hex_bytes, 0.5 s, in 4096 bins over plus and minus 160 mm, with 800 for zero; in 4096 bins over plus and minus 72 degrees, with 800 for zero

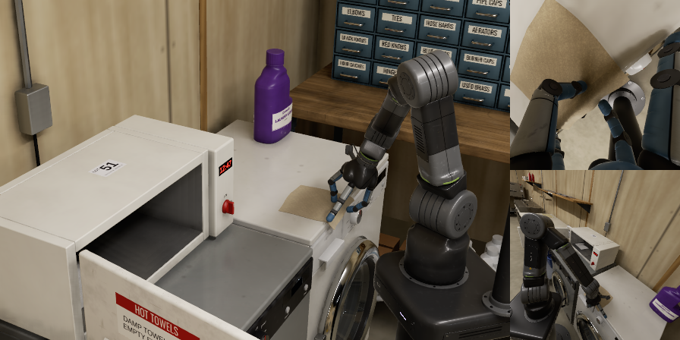R 264 988 1797, -31 94 16, 83 35 -44, 31, tips 0 -28 146, 112 0 132, 0 19 147, -112 0 132. Camera 1845, 1 44 90, 100 -2 0

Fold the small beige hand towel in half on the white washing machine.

80E78C7C76198047FFDA78008008008008008008007A8803800800800
